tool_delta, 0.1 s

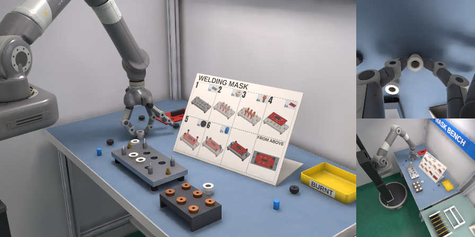R -170 652 1591, 0 100 -1, 89 0 46, 29, tips 0 -28 176, 30 123 158, 0 24 178, -30 125 156. Base. Camera 685, -1 36 93, 100 3 0

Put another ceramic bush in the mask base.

R500500486500500499483t500511496i500494505m500481493r500493506 B500500500
